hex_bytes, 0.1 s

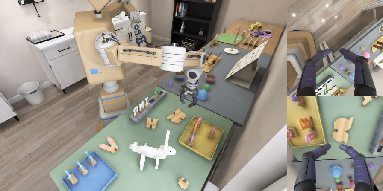R 246 647 643, 0 100 4, -71 -3 70, 23, tips 0 -20 146, 0 20 147. L 3 589 1259, 33 94 9, 89 -35 29, 23, tips 0 20 146, 0 -20 147. Base. Camera 1547, -2 66 75, 100 2 0

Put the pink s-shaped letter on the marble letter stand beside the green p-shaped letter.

8176CD81E806801820D17800800800800800800800800800800800800D0A800800800800800800800800800
